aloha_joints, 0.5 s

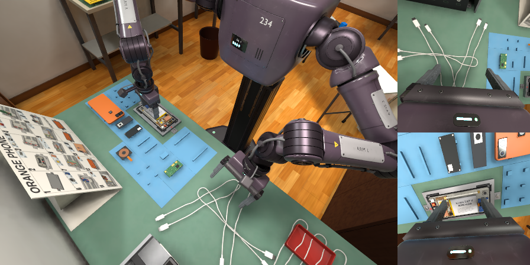R joints 104 54 -125 119 -65 -4 -24, 390 -235 52, 0 0 -100, -9 -100 0, 82. L joints 32 61 -31 126 -84 -29 134, 451 223 126, 40 -15 -91, -3 -99 15, 110. Torso joints 744. Base. Camera 676 269 719, -43 -35 -83, -69 72 6
[0.561, 1.068, -0.539, 2.194, -1.468, -0.502, 2.344, 1.00, 1.820, 0.950, -2.190, 2.076, -1.132, -0.072, -0.416, 0.74, 0.744, 0.000, 0.000, 0.000]

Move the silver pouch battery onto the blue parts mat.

[0.553, 1.069, -0.540, 2.193, -1.459, -0.507, 2.338, 1.00, 1.706, 0.953, -2.137, 2.059, -1.123, -0.141, -0.533, 0.60, 0.747, 0.000, 0.000, 0.000]
